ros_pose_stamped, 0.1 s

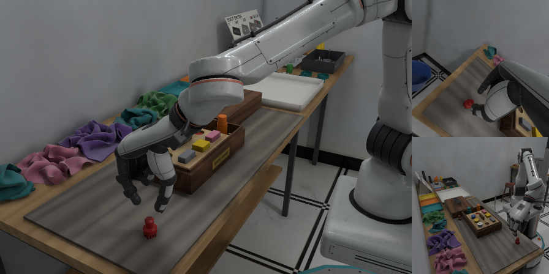R 511 411 100, 1 -1 -100, 100 4 1, 17, tips 21 39 177, 21 93 178, 9 62 105, -14 57 93, -30 55 84. Camera 150 904 536, 38 -81 -44, -90 -43 1
pose: {position: {x: 0.5111, y: 0.4105, z: 0.0996}, orientation: {x: 0.693, y: 0.721, z: 0.000, w: 0.006}}
gripper: {position: 0.0168}
thumb: {thumb_x: 0.0213, thumb_y: 0.0393, thumb_z: 0.1768}
index: {index_x: 0.0214, index_y: 0.0931, index_z: 0.1778}
middle: {middle_x: 0.0092, middle_y: 0.0617, middle_z: 0.1046}
ring: {ring_x: -0.0138, ring_y: 0.0572, ring_z: 0.0934}
little: {little_x: -0.0300, little_y: 0.0553, little_z: 0.0842}

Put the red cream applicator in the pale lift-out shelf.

pose: {position: {x: 0.5104, y: 0.4102, z: 0.0755}, orientation: {x: 0.692, y: 0.721, z: -0.001, w: 0.000}}
gripper: {position: 0.0181}
thumb: {thumb_x: 0.0214, thumb_y: 0.0384, thumb_z: 0.1769}
index: {index_x: 0.0209, index_y: 0.0936, index_z: 0.1779}
middle: {middle_x: 0.0090, middle_y: 0.0619, middle_z: 0.1052}
ring: {ring_x: -0.0138, ring_y: 0.0573, ring_z: 0.0940}
little: {little_x: -0.0298, little_y: 0.0554, little_z: 0.0846}
